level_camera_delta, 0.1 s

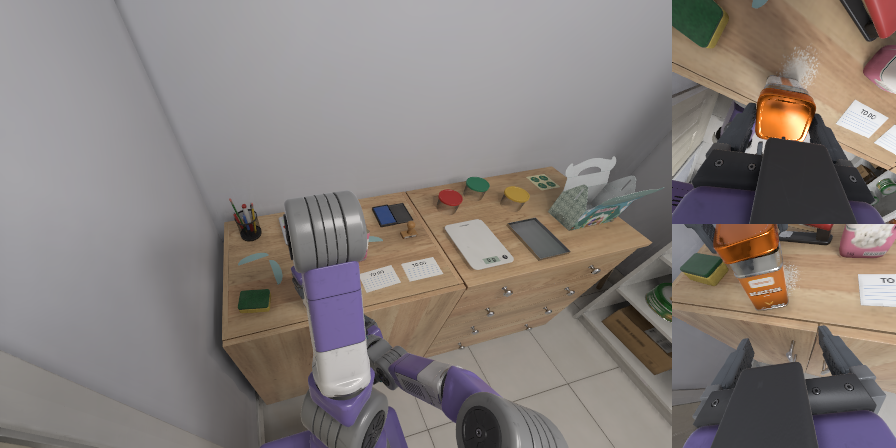R 26 812 357, -47 58 67, 82 0 58, 94. L -64 732 447, 2 99 11, 83 -7 56, 77. Camera 850, 0 73 69, 100 0 0

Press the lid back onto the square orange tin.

R500500500500500500500 L501503502500500500489
